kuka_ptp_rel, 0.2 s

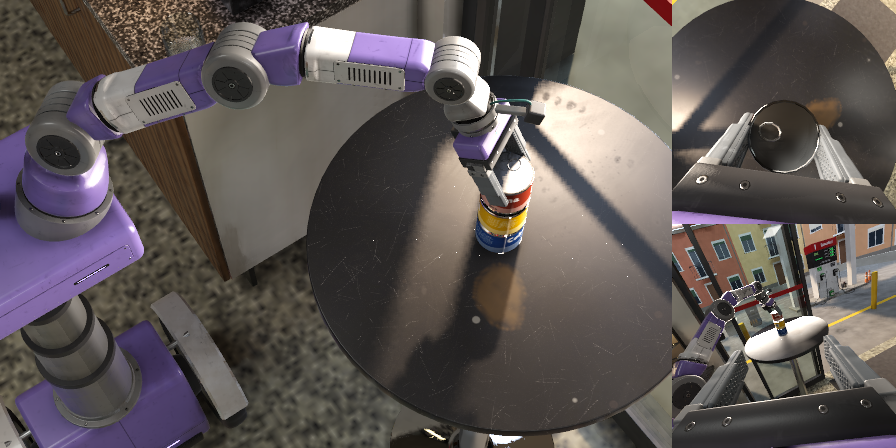R joints 16 -14 0 135 73 74 61, 323 -86 325, 32 95 -7, 94 -32 -10, 94. L joints 45 40 4 35 -10 66 162, 486 668 171, 39 21 -90, 48 -88 0, 73. Torso joints 380. Camera 1116 30 1585, -44 24 -87, 55 83 -5

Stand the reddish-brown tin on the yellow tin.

L: PTP_REL {A1 0.08, A2 -0.21, A3 -0.01, A4 0.77, A5 0.03, A6 -0.56, A7 0.02}
L: GRIP(62.8)
